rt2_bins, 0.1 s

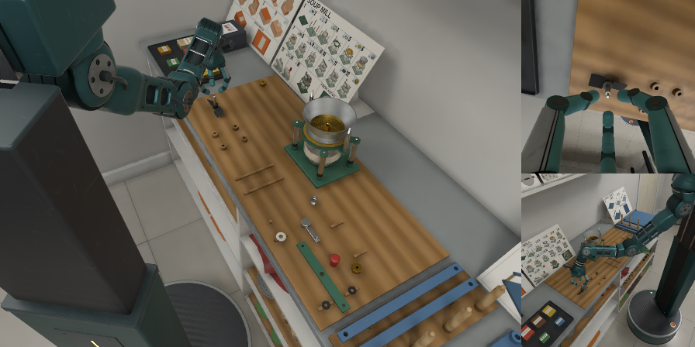R 653 -47 110, 0 0 -100, -93 -36 0, 33, tips 0 -24 153, 21 12 153, -22 13 153. Base. Camera -348 -338 864, 65 8 -76, 13 -99 0

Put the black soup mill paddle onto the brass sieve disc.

0 128 128 120 128 126 129 199 128 128 128 128 128 128 128 128 128 128 128 128
